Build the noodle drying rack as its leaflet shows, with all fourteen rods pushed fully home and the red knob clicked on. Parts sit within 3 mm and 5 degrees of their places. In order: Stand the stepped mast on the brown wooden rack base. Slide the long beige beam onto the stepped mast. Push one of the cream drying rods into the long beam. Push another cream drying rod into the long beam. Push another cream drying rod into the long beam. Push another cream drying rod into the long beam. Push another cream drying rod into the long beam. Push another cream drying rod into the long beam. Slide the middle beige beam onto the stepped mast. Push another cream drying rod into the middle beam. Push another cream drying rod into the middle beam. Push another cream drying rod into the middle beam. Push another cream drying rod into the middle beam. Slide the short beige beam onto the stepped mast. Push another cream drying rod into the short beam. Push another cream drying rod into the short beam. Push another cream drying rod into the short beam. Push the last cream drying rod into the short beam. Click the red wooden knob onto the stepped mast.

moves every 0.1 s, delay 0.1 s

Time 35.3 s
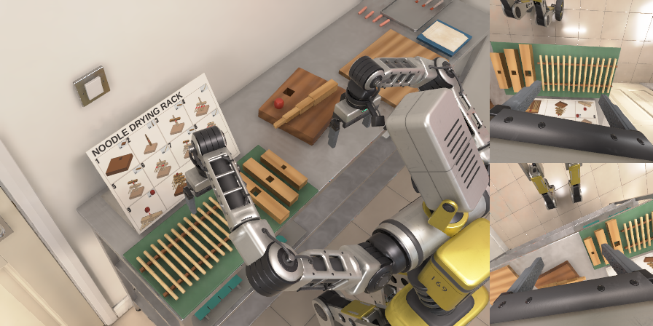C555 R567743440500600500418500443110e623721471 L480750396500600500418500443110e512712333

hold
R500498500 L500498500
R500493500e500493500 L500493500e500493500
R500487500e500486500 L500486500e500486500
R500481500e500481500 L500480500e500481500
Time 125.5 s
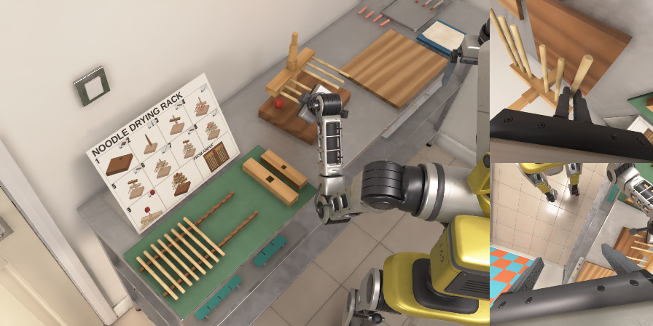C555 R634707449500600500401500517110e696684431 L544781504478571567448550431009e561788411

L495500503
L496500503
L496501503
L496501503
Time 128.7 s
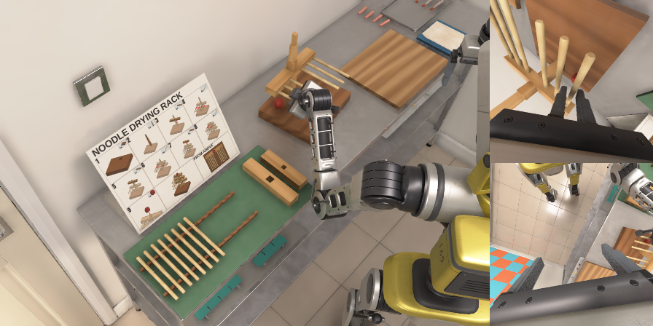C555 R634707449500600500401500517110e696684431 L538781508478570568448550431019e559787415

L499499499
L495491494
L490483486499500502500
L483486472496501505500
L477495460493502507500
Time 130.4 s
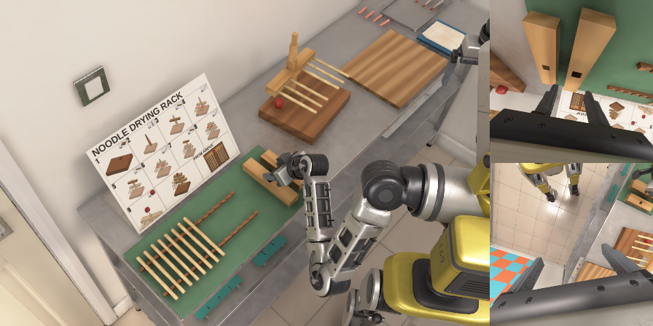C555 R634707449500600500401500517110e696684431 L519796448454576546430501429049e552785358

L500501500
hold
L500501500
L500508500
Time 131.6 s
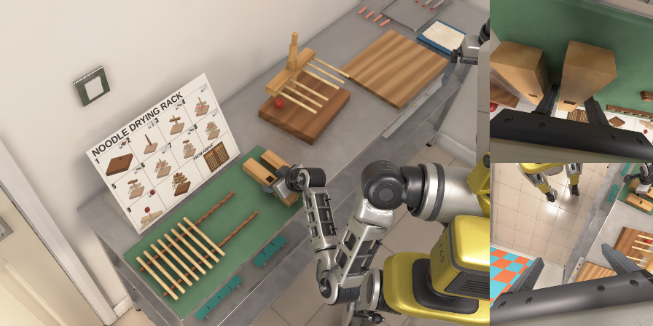C555 R634707449500600500401500517110e696684431 L519810447454577545430500429049e557785353

L500499500500500500460
L500499500500500500460
L500500500500500500460
hold
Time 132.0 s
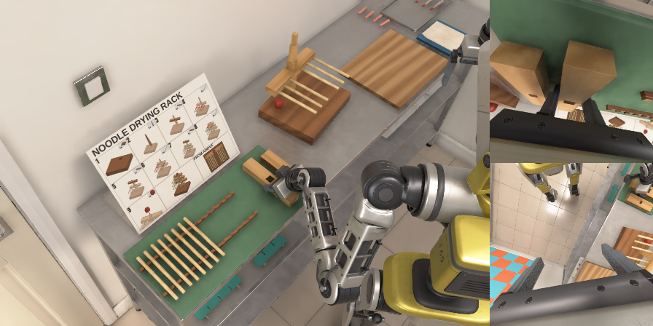C555 R634707449500600500401500517110e696684431 L519810447454577545430500429040e557785353

L500498500
L500487500
L500474501
L502462508501503500500
L504456516500507500500
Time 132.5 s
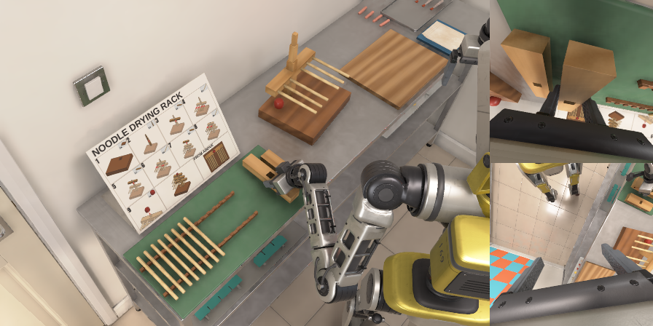C555 R634707449500600500401500517110e696684431 L519803447455577545430500429040e555785355

L505455526500512500500
L506457534500515500500e461496544
L507458536500516500500
L507458536500516500500
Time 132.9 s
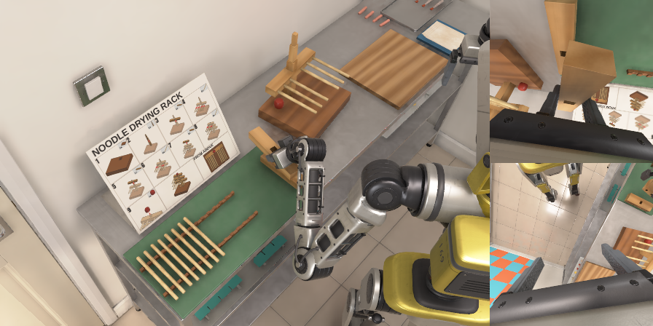C555 R634707449500600500401500517110e696684431 L522782461465577554416500446040e538784375

L507459536500516500500
L507459536501516500500
L507459536501516500500e469471541
L506459535501516500500e460457531
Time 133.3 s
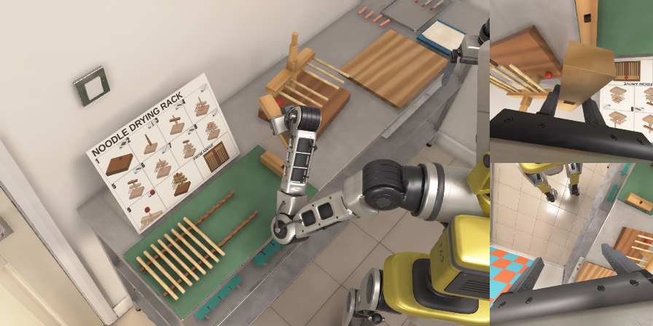C555 R634707449500600500401500517110e696684431 L524767475477577560407500464040e529779391

L507459534500516500500e461451527
L508459534500516500500
L509459535501517500500
L510460536501517500500
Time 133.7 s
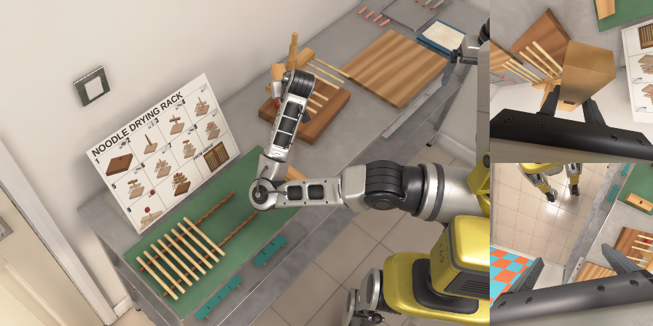C555 R634707449500600500401500517110e696684431 L527749489492577563401500487040e514759405

L510464536501516500500
L509469537501516500500e496462525
L508476539501517499500e505472529
L508481542501518499500
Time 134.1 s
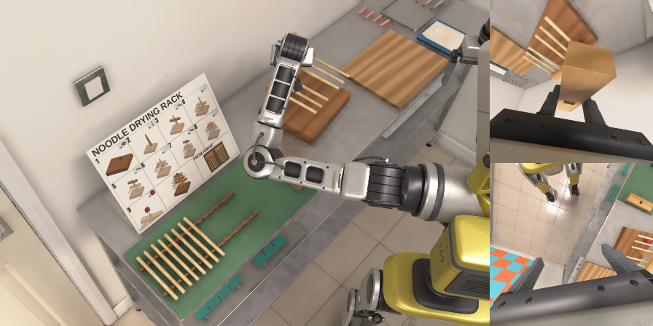C555 R634707449500600500401500517110e696684431 L531734506509578563401500515040e511739420

L510487544501519499500
L509492545501519500500
L509496545501518501500
L509498544501518501500
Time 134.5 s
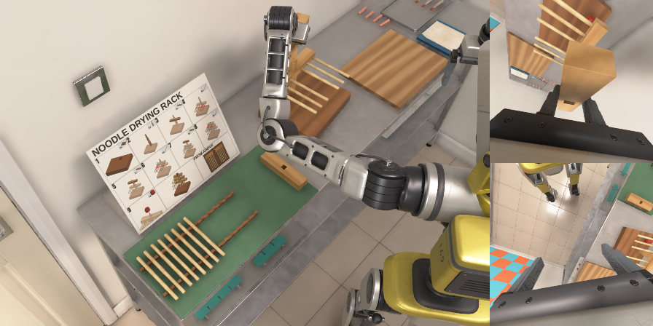C555 R634707449500600500401500517110e696684431 L534730522525577558408501538040e519735433

L510503539501516500500
L509508533501514500500
L506513522501509501500
L504516512501504501500
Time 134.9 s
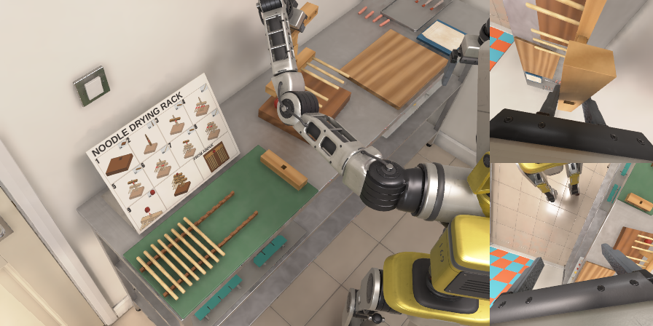C555 R634707449500600500401500517110e696684431 L537731537538577552418501558040e532724447

L502513505
hold
hold
hold
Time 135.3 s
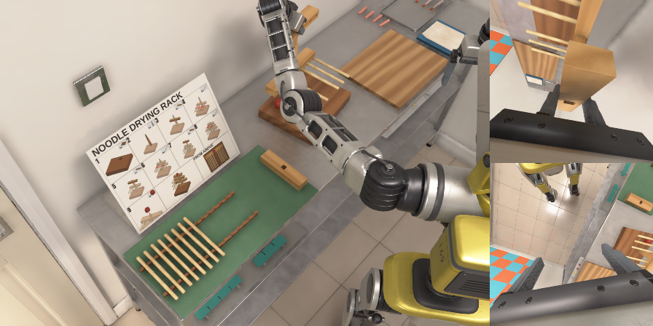C555 R634707449500600500401500517110e696684431 L537735539538577552419500559040e534724448

hold
L500507500
L499514500
L499520500
L500522499
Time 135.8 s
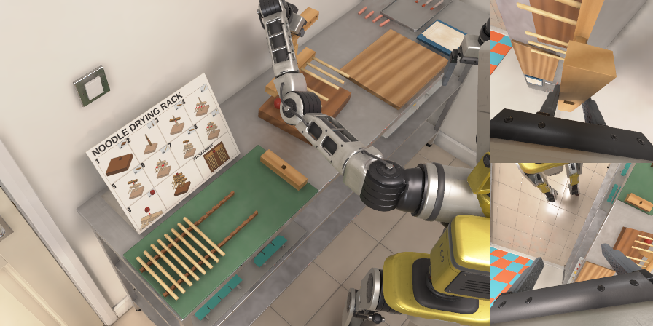C555 R634707449500600500401500517110e696684431 L537738539538577551419500559040e534726448

L500520499
L500514500
hold
L500502499
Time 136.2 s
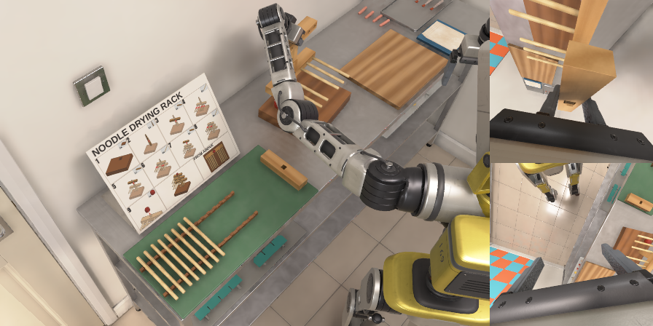C555 R634707449500600500401500517110e696684431 L537746539538577552419500559040e532732446

hold
hold
hold
L500501500501501500500
L499503499
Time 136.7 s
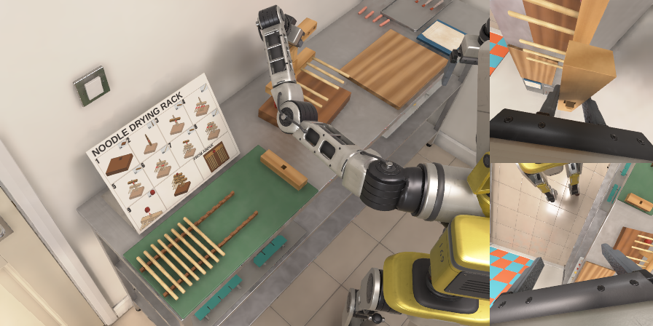C555 R634707449500600500401500517110e696684431 L537747539538577551419500559040e532732446

L499505499
L499505499
L499505500
L499504500
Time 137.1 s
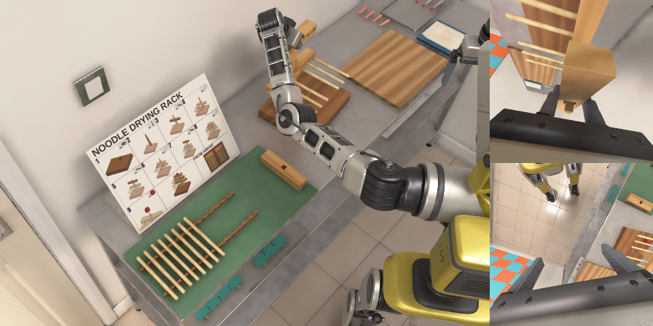C555 R634707449500600500401500517110e696684431 L537749539538576552420500560040e532734445

L500504499
L500504499
L500503499
hold
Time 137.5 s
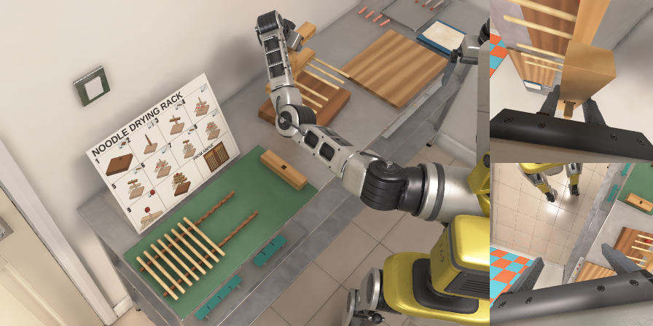C555 R634707449500600500401500517110e696684431 L537751539539576552420500560040e531735444

hold
hold
L500509500
L500519500
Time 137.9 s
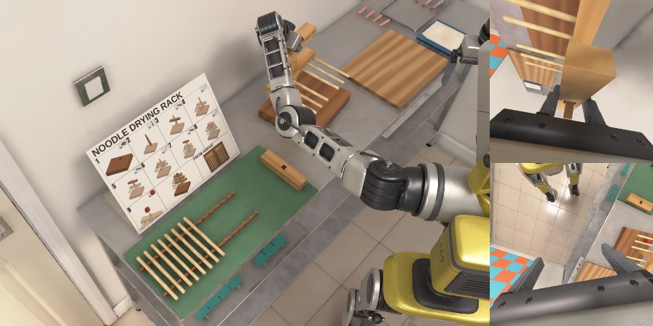C555 R634707449500600500401500517110e696684431 L537751538538576552420500560040e531735444

L500525500500499500500
L499524499
L499520499
L500515500500500500514
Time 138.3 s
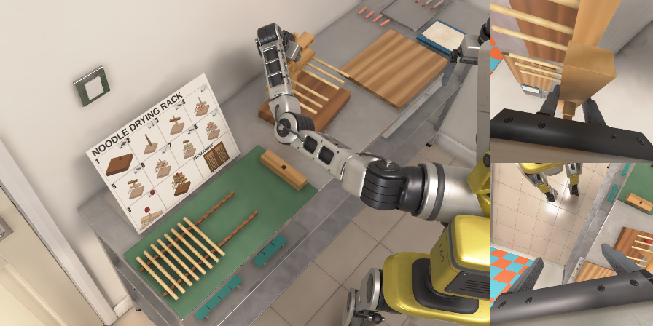C555 R634707449500600500401500517110e696684431 L537762538538577552419500559040e531740443

L501508500
hold
hold
L499499499
L495491494
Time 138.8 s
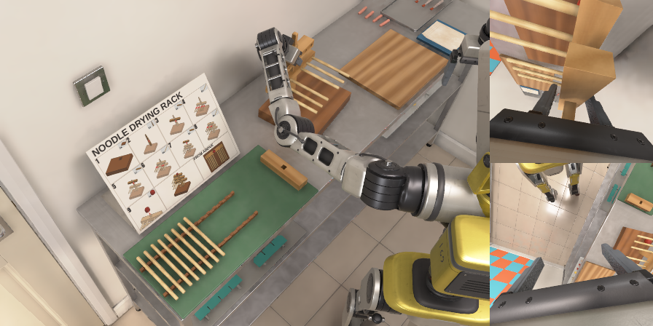C555 R634707449500600500401500517110e696684431 L537765538538576552419500559054e531742442

L489482486
L482478476500497500500
L476480468500494500500
L471488461499490500500
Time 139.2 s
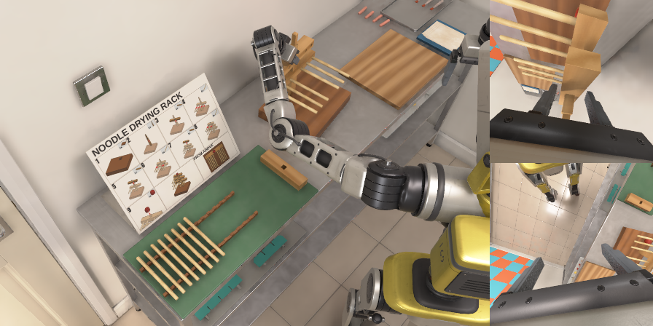C555 R634707449500600500401500517110e696684431 L532758533537576553418500558054e526742438

L468497458499487500500e464502451
L470503459499486499500e467499449
L474504461499487499500e478504455
L477506462499488499500e490516464
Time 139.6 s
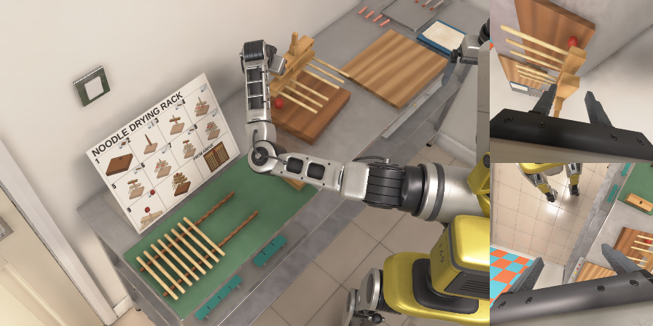C555 R634707449500600500401500517110e696684431 L518756514526577558408500540054e510744414

L477510460498487500500e500528468
L476514458498486500500e505532468
L475517455498485500500
L476519452498485500463
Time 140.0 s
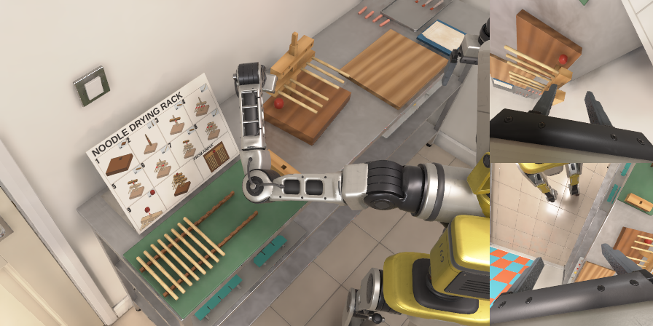C555 R634707449500600500401500517110e696684431 L509760497514578561402501522054e511756400

L477520451499485500500
L478521451499484499500
L478522450498484499500
L478522450498484500500
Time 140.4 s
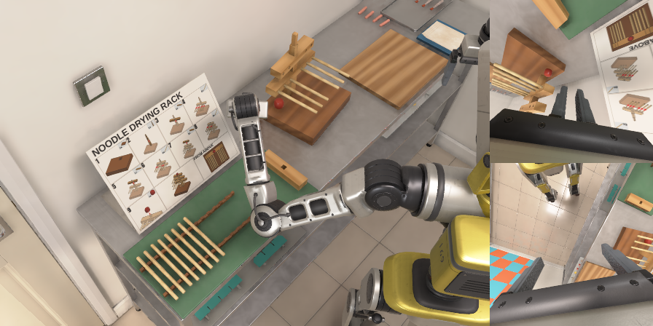C555 R634707449500600500401500517110e696684431 L500767479503578563400501503017e516766388

L479522449498485500500
L479521449498485500500
L479521449498484499500
L479521450498484499500
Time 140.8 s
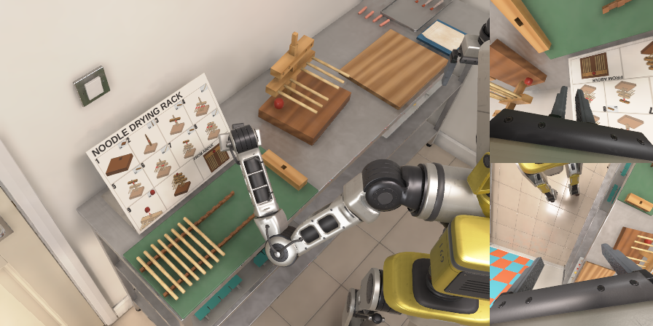C555 R634707449500600500401500517110e696684431 L490776455487579559403501477017e528776370

L479521450498484500500
L479521450499485500500
L479521450499485500500
L479521450499485500500
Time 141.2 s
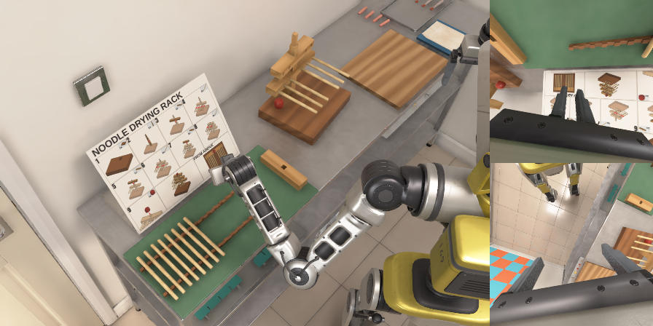C555 R634707449500600500401500517110e696684431 L482783436476580555409501458017e536779361

L479520450498485500500
L480519450498484499500
L481520452499485500500
L483521457499487500500
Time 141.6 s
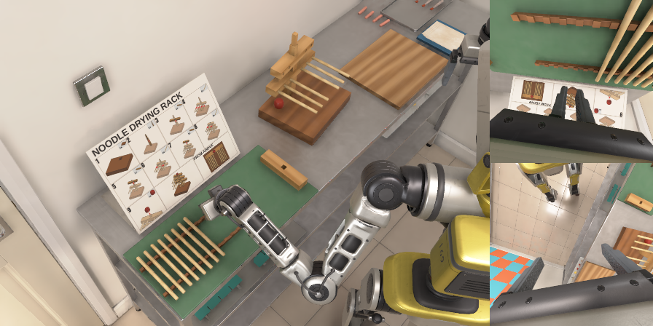C555 R634707449500600500401500517110e696684431 L472793412464581545423501437017e548781352

L489522470499491500500
L495520485
L499511495
L500504499500499500500
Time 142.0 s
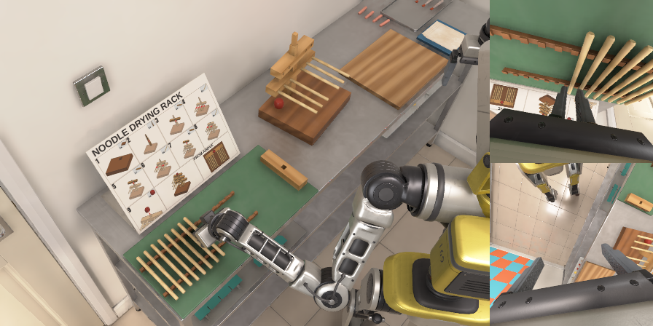C555 R634707449500600500401500517110e696684431 L468801401459582541429500429017e552781350

L500500500
hold
L500502500
L500511499
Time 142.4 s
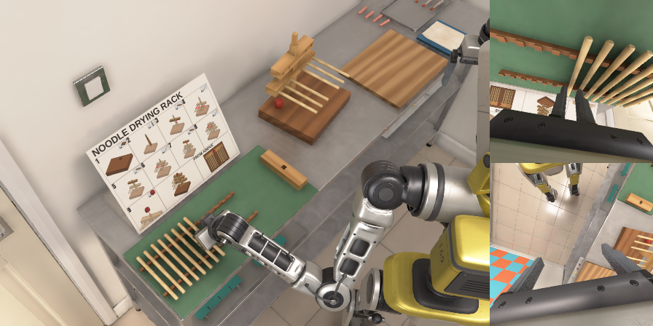C555 R634707449500600500401500517110e696684431 L468802401459582541430500428017e553782350

L499518499
L500519500
L500516500499500500500
L500511499
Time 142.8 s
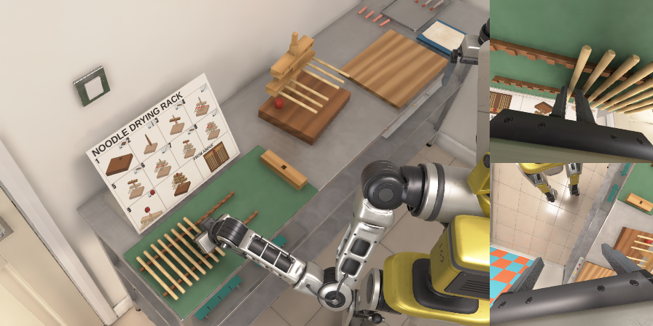C555 R634707449500600500401500517110e696684431 L468808401459582540430500429017e555783351

hold
hold
L500499500500500500483
hold
